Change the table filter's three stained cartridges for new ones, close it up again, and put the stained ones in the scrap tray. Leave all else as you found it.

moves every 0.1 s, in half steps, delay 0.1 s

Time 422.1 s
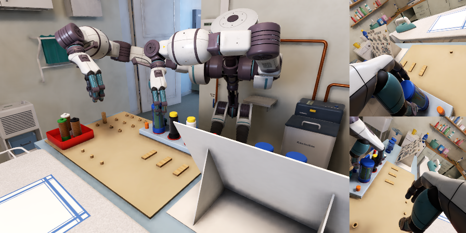C523 R419564462500600500563500422055t521521653i530596655m506595655e421535586 L481583472498600500467499594064t522484653i530400654m505400654e582518460

L500504500500458496500e464508519
L501500498499480497500
L502500501501494498500
hold
Lt500498500i500502500m500502500
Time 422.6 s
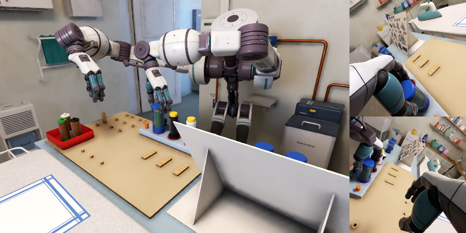C523 R419564462500600500563500422055t521521653i530596655m506595655e421535586 L481583472500600500442500582064t522484653i530400654m505400654e574518465

Lt500495500i500505500m500505500
hold
Lt500496500i500505500m500505500
Lt500496500i500505500m500505500
Li500505500m500505500
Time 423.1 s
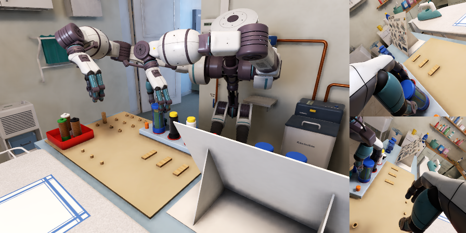C523 R419564462500600500563500422055t521521653i530596655m506595655e421535586 L481583472500600500443500582053t522479653i530406654m505406654e574518465

Lt500501500i500499500m500505500
L500500500500506500500t500495499i500503499m500501499
L499502502500514500500t501484497i500510498m500504498
L499502502500524500500t501473495i500517497m501507498
L500502500500532500500t501472494i500518497m501509498
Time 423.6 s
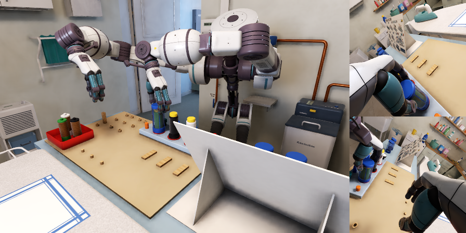C523 R419564462500600500563500422055t521521653i530596655m506595655e421535586 L481583472500600500449500586049t522477653i530407654m505409654e575518464

L501500498500540500500t502472494i500519496m501510498
L501500498499546502500i499519496e540490482
L501500498499552502500e548490479
L501500498502556501500e551496476
L501500498502556501500e555502473
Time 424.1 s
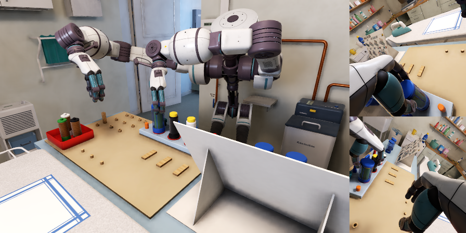C523 R419564462500600500563500422055t521521653i530596655m506595655e421535586 L481583472500600499489501599048t522477653i530408654m506410654e583516460

L501500498500556500500e555506473
L501500498499558502500e557512472
L499500497501558503500e560516471
L499500497502558501500e557522472
L500500496502558501500e557526472
